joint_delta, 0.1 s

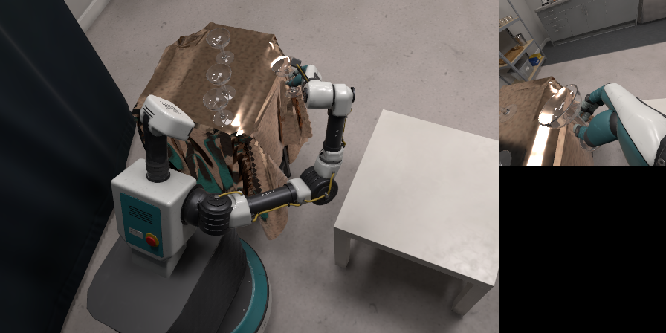R joints 88 40 93 -108 103 -126, 614 -215 917, 6 77 -64, 97 -18 -14, 10, tips 15 33 124, 24 59 125, 6 58 125, -10 43 56, -22 42 51. Torso joints 30. Camera -234 -697 2112, 38 34 -86, 43 -89 -16

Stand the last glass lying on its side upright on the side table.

R528419487509461515490t502517494i498492497m499492497r500499500l501499500
